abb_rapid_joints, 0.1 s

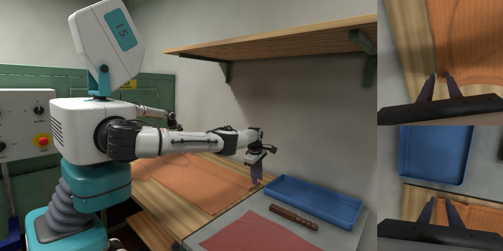R joints 84 23 -90 37 -96 68 -74, 712 -288 791, 29 0 -96, -96 1 -29, 36. L joints 90 24 -113 32 -72 61 -84, 713 339 790, 29 0 -96, -96 0 -29, 34. Torso joints 274. Base. Camera -173 -727 1257, 66 72 -21, 74 -67 3
T_ROB_R: MoveAbsJ [84.1,22.7,-90.1,37.1,-96.1,67.7,-74.1], vmax, fine, tool0;
T_ROB_R: g_MoveTo 36.3;
T_ROB_L: MoveAbsJ [90.1,23.8,-113.1,31.6,-72.0,61.3,-83.9], vmax, fine, tool0;
T_ROB_L: g_MoveTo 33.7;
Set_torso [274.4];
Set_base [0.0,0.0,0.0];

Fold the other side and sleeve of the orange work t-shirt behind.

T_ROB_R: MoveAbsJ [84.3,22.8,-90.0,37.2,-96.3,66.9,-73.9], vmax, fine, tool0;
T_ROB_L: MoveAbsJ [90.3,24.0,-112.9,31.8,-72.1,60.4,-83.8], vmax, fine, tool0;
T_ROB_L: g_MoveTo 38.7;
Set_base [-0.1,0.0,0.0];
